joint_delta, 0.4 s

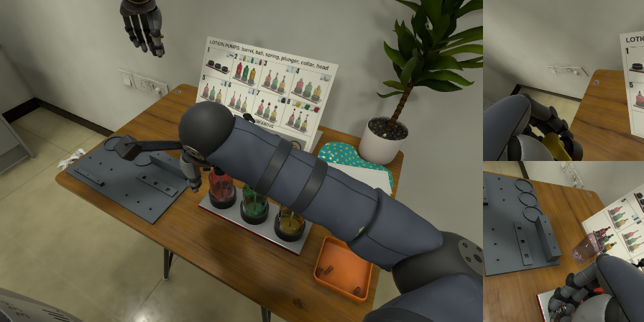R joints 77 13 -74 115 61 -82 50, 397 104 190, -12 0 -99, 65 75 -8, 0, tips 15 39 124, 24 53 125, 6 52 125, -10 42 56, -22 42 51. L joints 127 48 -116 91 77 -94 92, 591 362 332, 0 0 -100, -56 -83 0, 21, tips 16 -28 124, 22 -65 125, 5 -63 125, -13 -59 122, -28 -60 109. Torso joints 623. Base. Camera 174 -165 604, 57 39 -72, 56 -83 -1

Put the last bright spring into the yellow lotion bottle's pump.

R529578543423640430409501t502507497i499494498m500499499r500501499l500500500 L499500500500499501500485t503472490i499521492m500506498r500499500 B500500500
